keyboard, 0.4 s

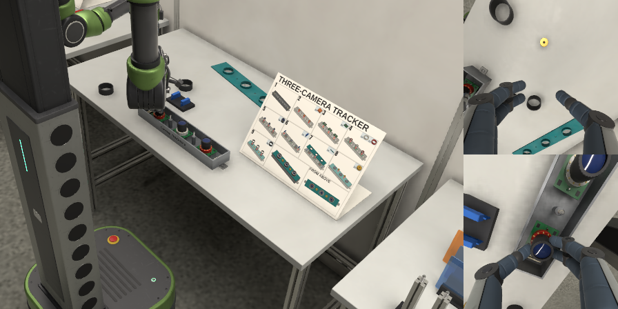R -177 1059 1543, -1 100 -2, -23 -2 -97, 27, tips 0 -22 145, 12 21 146, -12 22 146. L -230 950 1808, 0 100 0, 14 0 99, 47, tips 0 32 145, 12 -32 146, -12 -32 147. Base. Camera 1123, 5 63 77, 100 -8 0

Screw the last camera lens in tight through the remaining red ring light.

R> s2 i1 e40 l1 x14
